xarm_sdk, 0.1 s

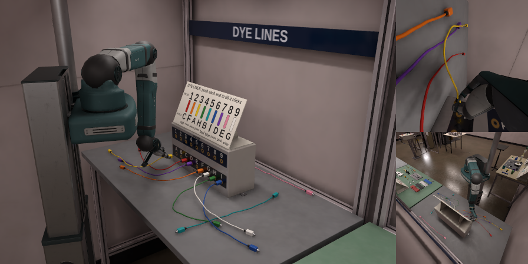R 296 443 58, 71 28 -65, -30 95 8, 1, tips 17 35 124, 16 57 125, 7 45 62. Base. Camera 118 -1139 737, 19 92 -34, 98 -21 -1
arm.set_servo_cartesian([295.7, 442.8, 58.1, 172.8, 49.1, -167.7])
arm.set_gripper_position(12)
arm.move_thumb(16.9, 34.9, 124.4)
arm.move_index(15.9, 57.3, 125.1)
arm.move_middle(6.6, 45.1, 62.2)
base.move(0.0, 0.0, 0.0)

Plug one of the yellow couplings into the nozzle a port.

arm.set_servo_cartesian([295.8, 442.7, 59.0, 178.2, 49.8, -162.2])
arm.set_gripper_position(0)
arm.move_thumb(20.3, 64.7, 110.5)
arm.move_index(21.3, 31.2, 112.1)
base.move(-0.1, 0.0, 0.0)
